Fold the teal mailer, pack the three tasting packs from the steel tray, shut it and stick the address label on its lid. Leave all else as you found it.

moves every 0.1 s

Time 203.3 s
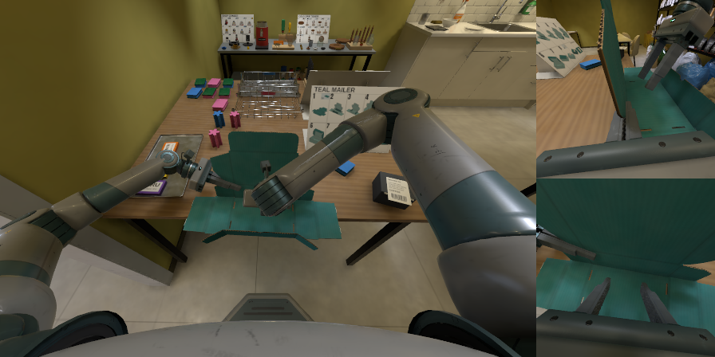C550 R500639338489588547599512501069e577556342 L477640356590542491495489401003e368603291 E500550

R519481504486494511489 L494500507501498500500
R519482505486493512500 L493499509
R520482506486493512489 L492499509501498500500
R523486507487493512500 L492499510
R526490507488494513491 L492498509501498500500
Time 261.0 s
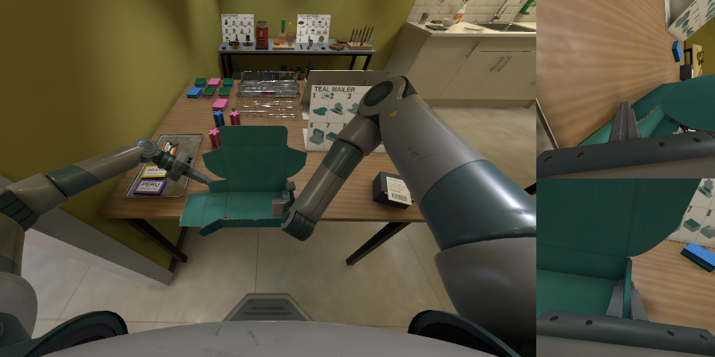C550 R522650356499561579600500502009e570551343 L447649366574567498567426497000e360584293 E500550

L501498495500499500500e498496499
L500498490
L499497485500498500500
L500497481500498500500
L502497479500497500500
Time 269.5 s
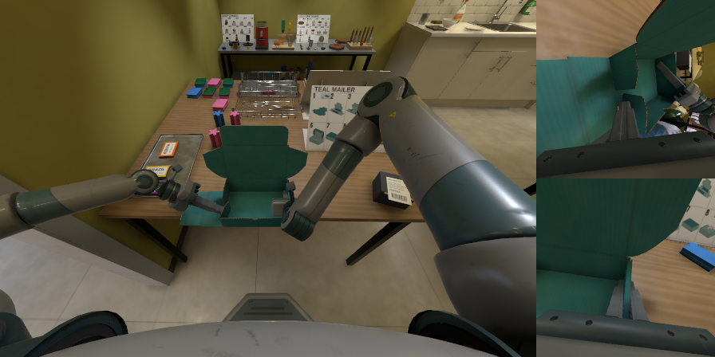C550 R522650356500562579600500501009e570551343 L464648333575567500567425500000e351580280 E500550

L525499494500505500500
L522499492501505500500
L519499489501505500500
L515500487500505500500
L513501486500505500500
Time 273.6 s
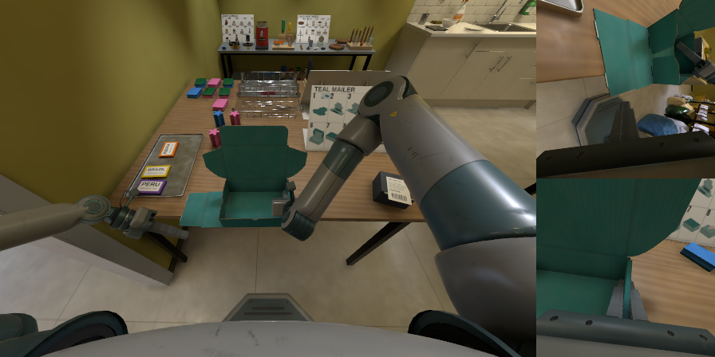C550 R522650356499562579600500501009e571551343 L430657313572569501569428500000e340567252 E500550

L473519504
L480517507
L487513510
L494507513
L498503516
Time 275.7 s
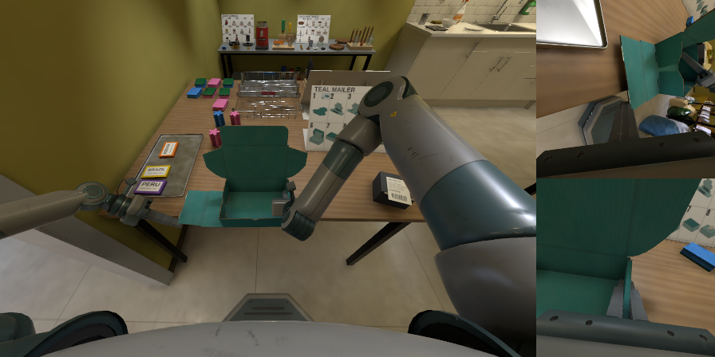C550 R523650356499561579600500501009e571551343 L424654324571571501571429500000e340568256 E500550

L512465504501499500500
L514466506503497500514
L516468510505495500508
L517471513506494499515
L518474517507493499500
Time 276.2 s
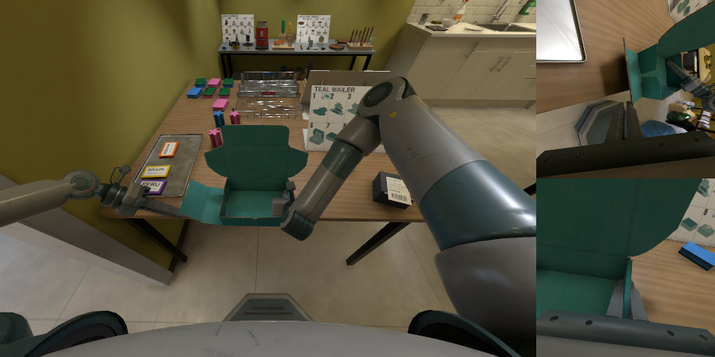C550 R523650356501562579600500499009e570551343 L429640327570571508571430500007e339564254 E500550

L519476520509492499519
L521479521509491500500
L521481521510490500514
L522484521510490500500
L523488521510490500513
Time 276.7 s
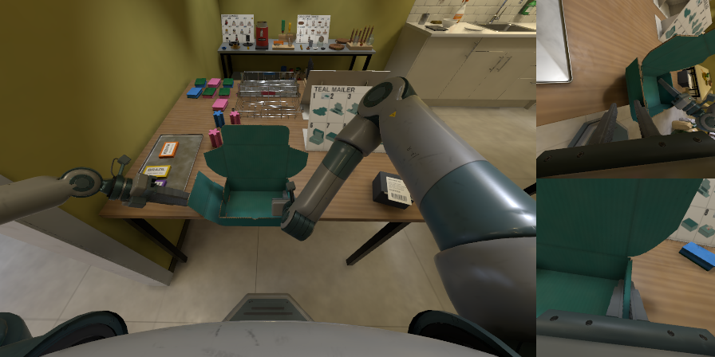C550 R523650356500561579600500500009e570551343 L437632336568569527571430500039e339563255 E500550

L524491522510490499500
L524493522510490499512
L524496521509490499500
L525498521509491500508e508517522
L525500521509491500500
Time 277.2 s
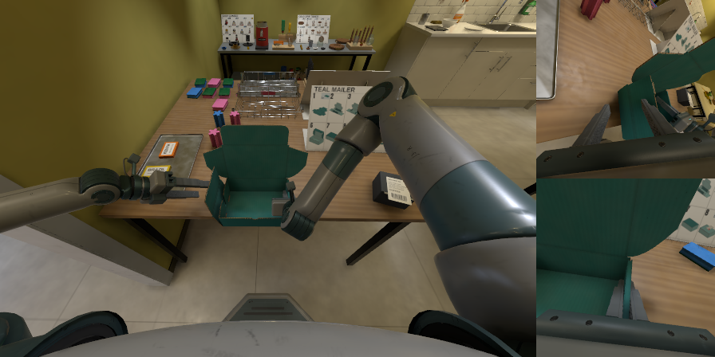C550 R523650356500561579600500500009e570551343 L447629346563563545571429501072e342568262 E500550

L526501520510491500506
L524503518509491500500
L522504515509491500500
L519505510508492500500
L517506506507493500500
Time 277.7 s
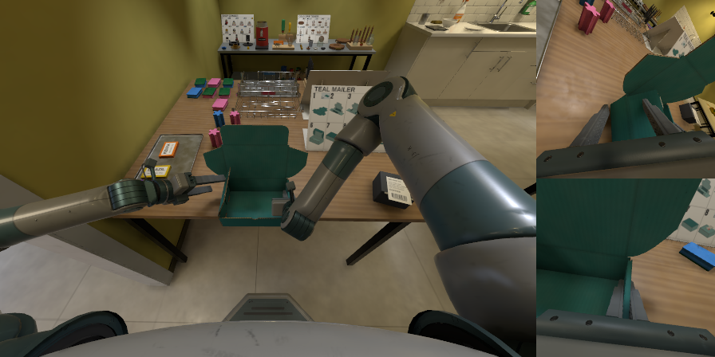C550 R523650356500561579600500500009e570551343 L457631353557556560570429500078e347582270 E500550

L515506502506494499500
L515507500505495498500
L514509499504495497500
L514510499504496497504
L512509499503497501500
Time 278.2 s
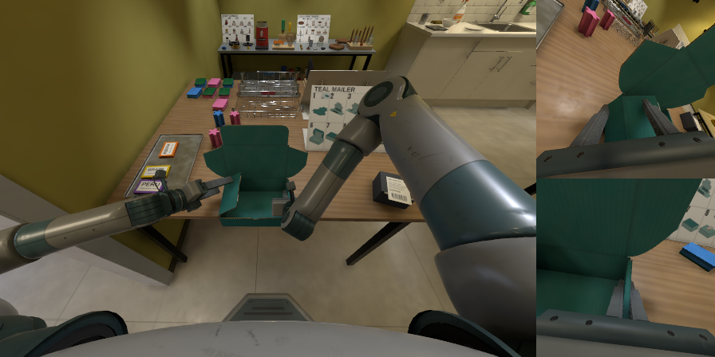C550 R523650356500561579600500501009e571551343 L463634354553549569568427501080e352594270 E500550

L510508499503498506497
L506506499502498512500
L504505499502498515500
L502503500501498512500
L501502499501499507500
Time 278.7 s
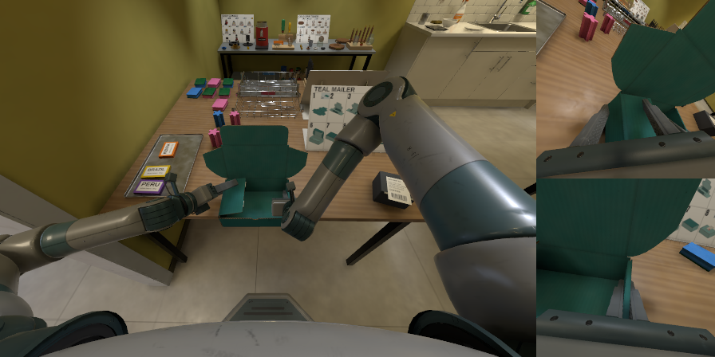C550 R522650356500562579600500501009e570551343 L465637354543553572577437500078e357601275 E500550

L501501499
L501500499500500501494
hold
hold
hold
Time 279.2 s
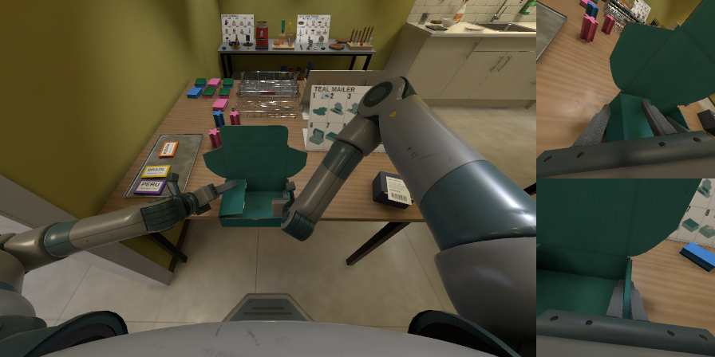C550 R522650356499561579600500501009e570551343 L465637354542554573579438500072e358601276 E500550

L502503500501499506500e507502510
L503506500502499511496
L503507500502498515500
L502507500502498515495
L501507500502498515500
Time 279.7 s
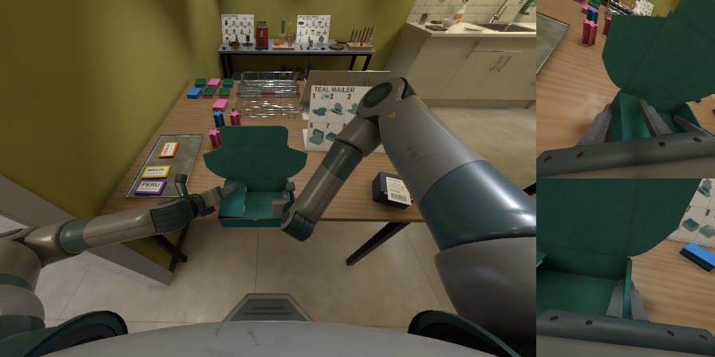C550 R522650356499561579600500501009e570552343 L466640354533558575587450501063e363605281 E500550

L500508501502499514495
L500508501502499514500
L499508501501499514495
L499508500501499514500
L498507499501499513494
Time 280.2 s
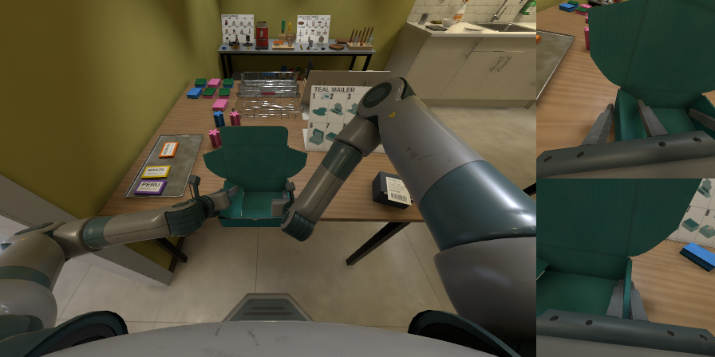C550 R522650356500561579600500501009e570552343 L466643354520561577595469501054e370609287 E500550

L498507499501499512500
L497507499501499511493e513505512
L497507499501499511500
L496506500502500511493
L496506499501500510500
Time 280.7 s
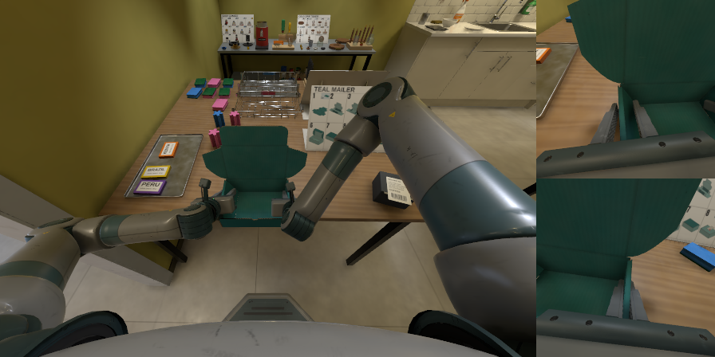C550 R522650356499561579600500501009e570551343 L465645354509561578599485501035e375612292 E500550

L496505500501500509493
L497505500501499507500
L496504501501499506493
L496504501500499505500
L495505501500500504490
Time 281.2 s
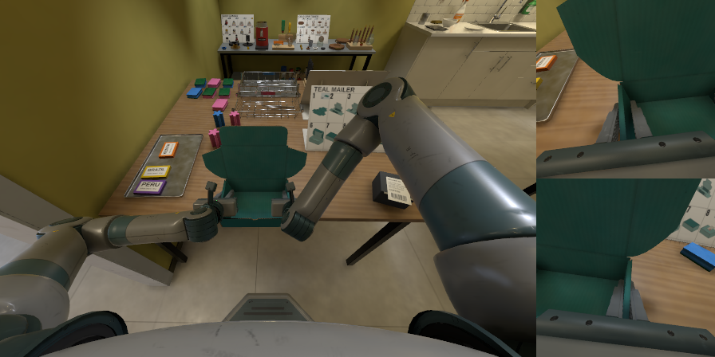C550 R522650356499561579600500501009e570552343 L463647354503561580600495501024e378614293 E500550

L494506502499500504490
L493507502499499505490
L493507501499499505500
hold
L493507501
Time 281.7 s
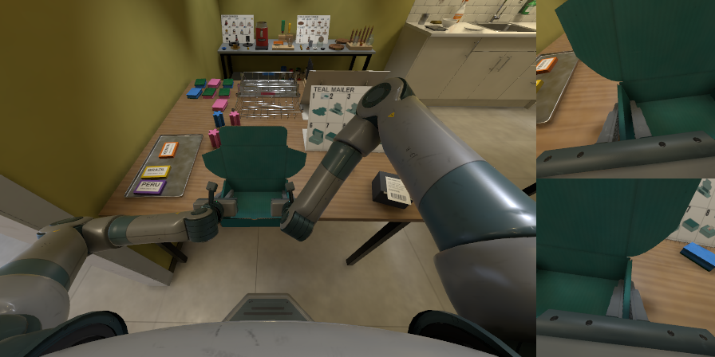C550 R521650356499561579600500501009e569552344 L463647355502560580600496500022e378614294 E500550

hold
hold
L493506501498499503500
L492504501498499501500
L492503501498499500500
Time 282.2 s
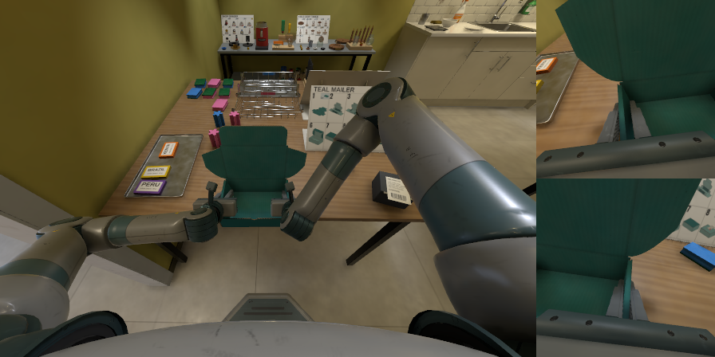C550 R521650356499561579600500501009e569552344 L463647355502560580600496500021e377613293 E500550

L493502501499499499490
L494501501499498499490
L495500501500499499491
L496499501500499500492
L496499501500499501493
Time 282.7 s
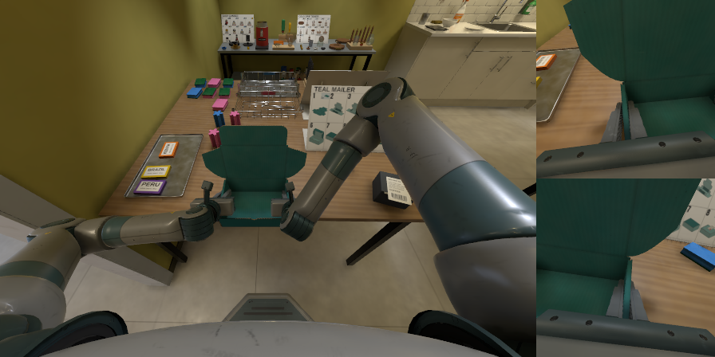C550 R522650356499561579600500501009e569552343 L462647355505561579600492500014e375612291 E500550

L497499501500499501493
L497499500500499501494e499495503
hold
hold
hold
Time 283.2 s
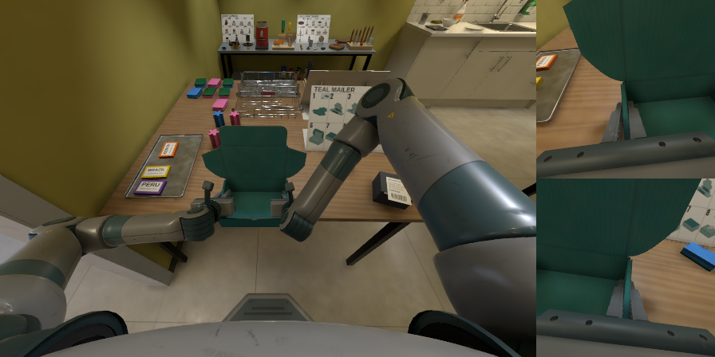C550 R521650356499561579600500501009e569552343 L462647354504561579600493501012e376612292 E500550

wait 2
L498499500500500501500
L499499500500500502500
L499499500500500503500
L499499500500499504500
L499500500500499504500
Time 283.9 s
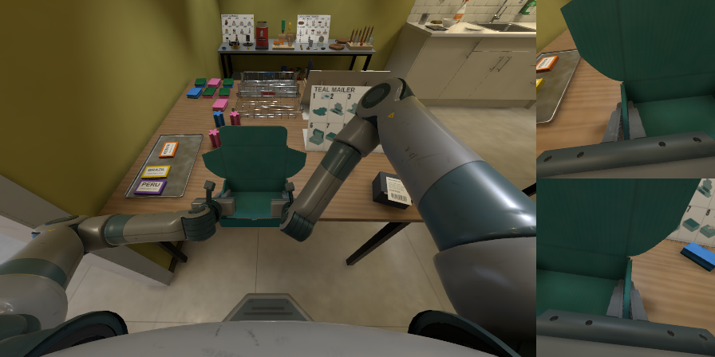C550 R522650356499561579600500501009e570552343 L462647354502561579600496501011e377612293 E500550

L499500499500499504500
hold
L500500500500500502495
hold
hold
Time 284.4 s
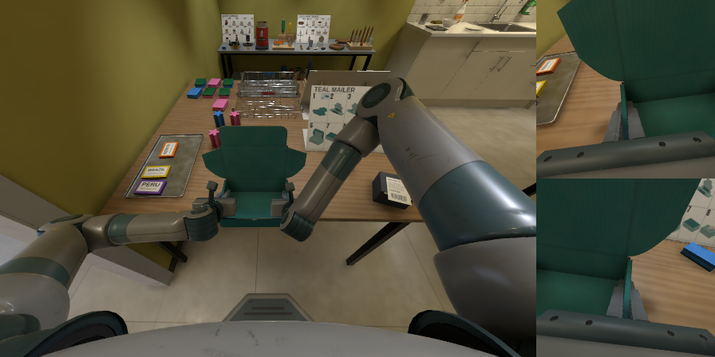C550 R522650356499561579600500501009e570552343 L462647354500561579600500501009e378612294 E500550

hold
hold
hold
R502501503 L500501503
R502501506 L500501507
R502500513e516502499 L499501513
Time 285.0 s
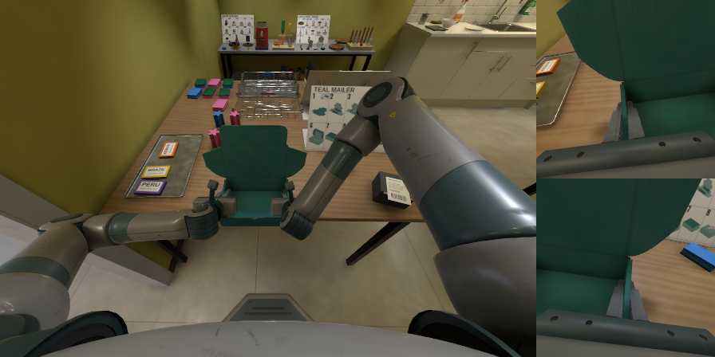C550 R522650357499562579600500501009e570551343 L462647356500561579600500501009e378612295 E500550

R502500518e525505498 L499500518
R502499523 L499501523
R502499526e523503497 L500501527e500496504
R502499529e524505497 L499501530e502491509
R502499530 L499501531
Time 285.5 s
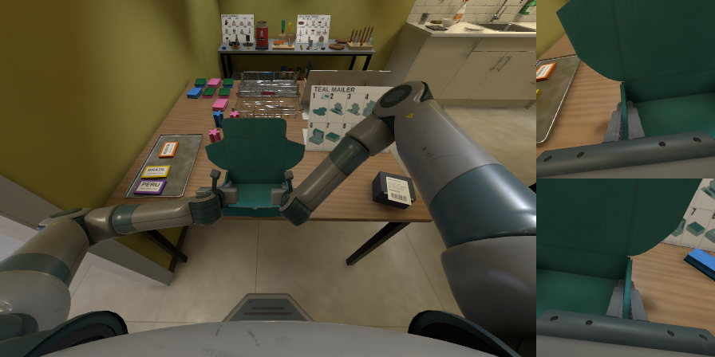C550 R522650368500562579600500501009e579553342 L462647366500561579600500500009e379610298 E500550

R502499530 L499501531
R501499530 L498501530
R501499527e513503498 L498501526e501498504
R501499523e517510496 L499500523e504495508
R502499518 L500500518
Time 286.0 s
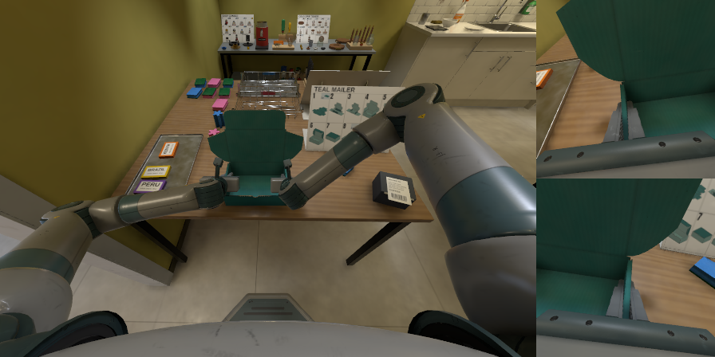C550 R522650379499562579600500501009e585553341 L462647378500561579600500501009e380607301 E500550

R502498513 L500499514
R501498507 L500499509
hold
hold
hold
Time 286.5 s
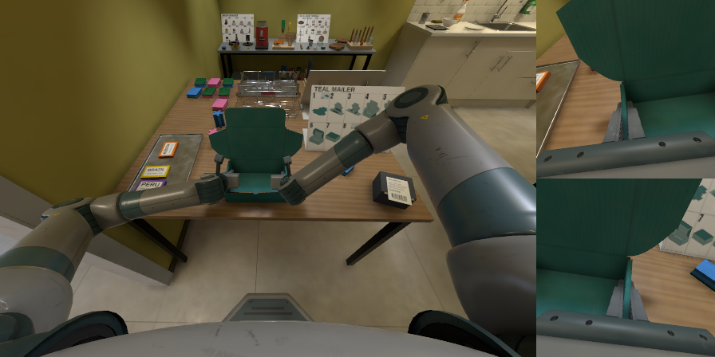C550 R522650382500562579600500500009e586554341 L462647381500561579600500500009e381606302 E500550

L499499500500499500506
L499500500
L499502500
L499504500
L500506499
L500508499
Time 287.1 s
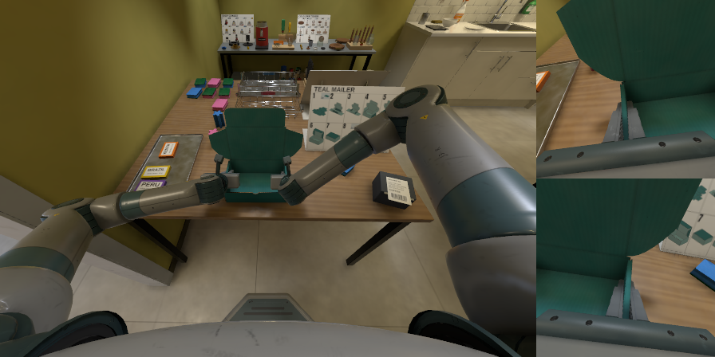C550 R522650382500562579600500500009e586554341 L462647381500561579600500500009e381606303 E500550

L500511499
L500512499499499500500
L500514498499499500500
L500515498499499500500
L500516498498499500500
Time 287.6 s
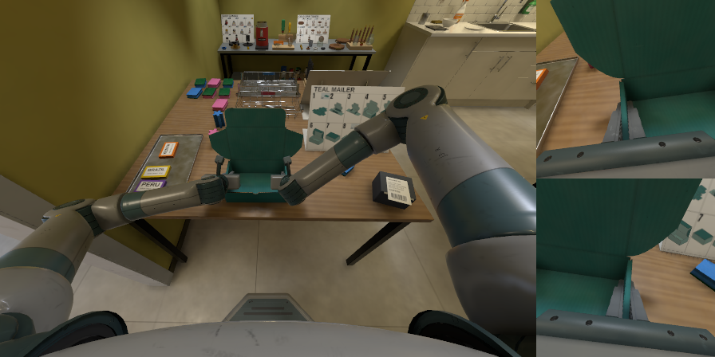C550 R522650382500562579600500500009e586554341 L462649381500562578600500500010e381607302 E500550

L499516498
L499517498498499500500
L499517499
L499518499499499500500e503504499
L499518499
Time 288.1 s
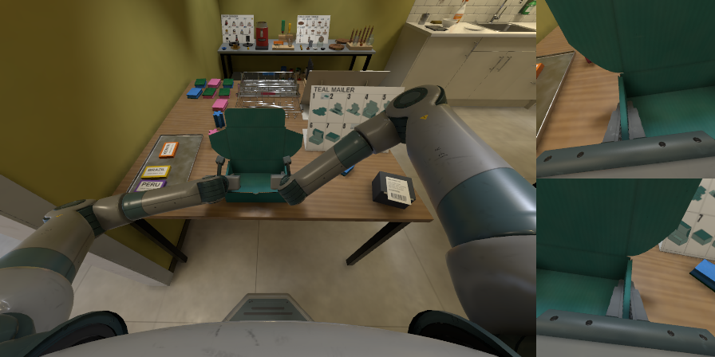C550 R522650382500562579600500500009e586554341 L462652381500566575600499500010e381607303 E500550

L499518500
L499520500501499501500
L499521500
L499522500
hold
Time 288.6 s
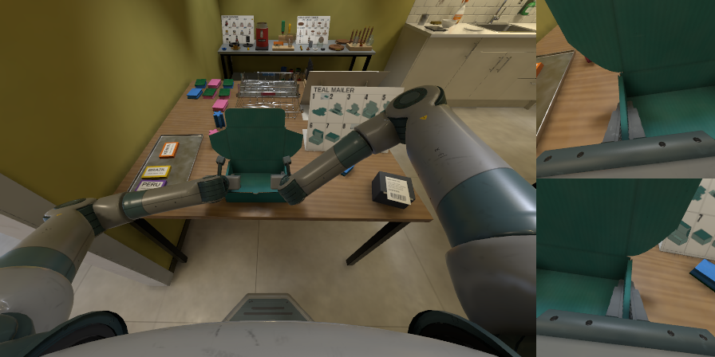C550 R522650383500562579600500500009e586555342 L462653381500566575600499500010e381607304 E500550

hold
R500499500501499500521 L498516500501499501520
R500498500 L498510499
R500494500 L498503499
R500488499 L499496499
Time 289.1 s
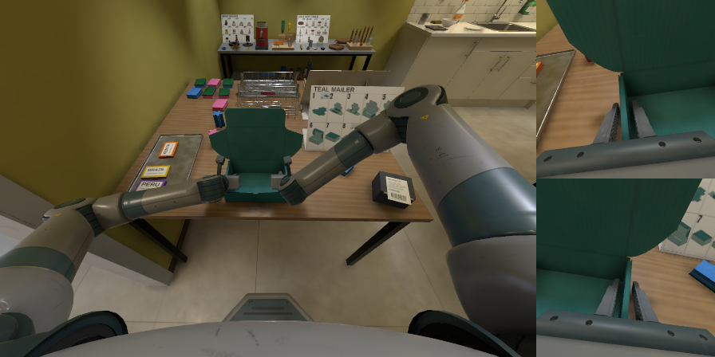C550 R522649382500561579600500501030e586554341 L461652380500567574600499501030e381607303 E500550

R500478496 L499485497
R500470493 L500474495e498490505
R501464492499501501500 L501463494501500500500
R502464491497503502500 L500461494499500500505
R504464492496506504500 L498461494496500500500
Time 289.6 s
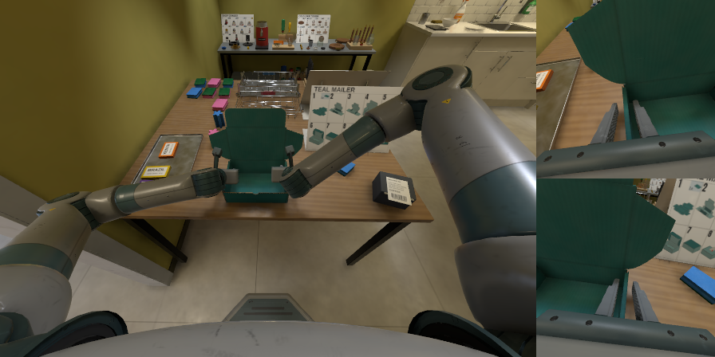C550 R522636379500563578600501499030e589545340 L461640378500567574600500501035e380603305 E500550

R506465493495508505500 L496463493494500500504
R507467494493510506500 L493464493491500500500e495473513
R507471495492512507500 L490466492490500500509
R507476497491514508500 L482470493488500500500
R507480499490515508500 L475475493487500500510
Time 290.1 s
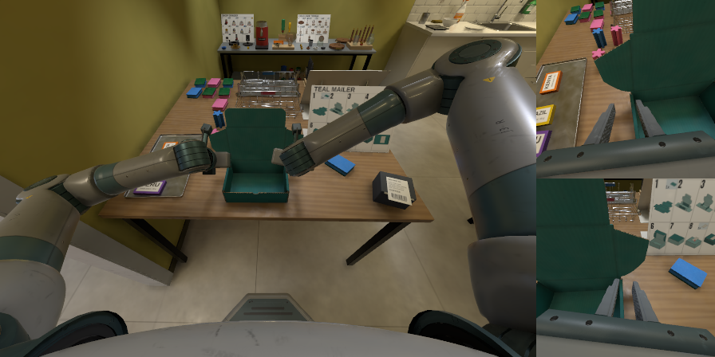C550 R525623377506572570598510481030e594534337 L456626375500577564600500501058e377591309 E500550

R508481500489515509500 L466480492486500500500
R509482499489516509500 L461484490486501500510
R509481499489516509500 L457486488486501500500e471472481
R509481498489516509500 L455488487486501500509
R508481498489516510500 L452492489487501500500
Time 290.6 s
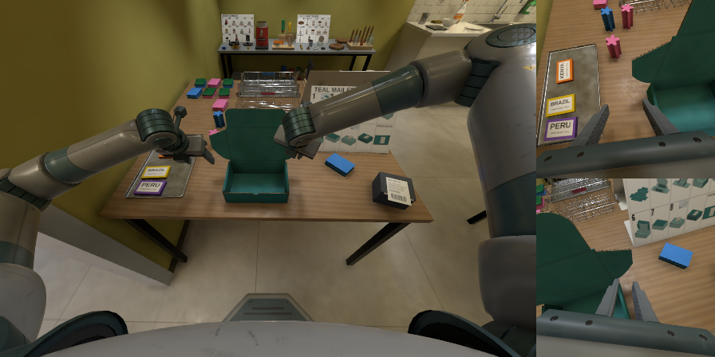C550 R529616377510583554588517456030e600528334 L438620371501588547600500500077e366580302 E500550

R507481498489516510500 L451496490487501500510
R506482499489516510500 L451501492488500501500
R506483501489515509500 L452503494488500501509
R506485503489515509500 L451505495488500501500
R506486504489516509500e506497496 L451505495488501500510
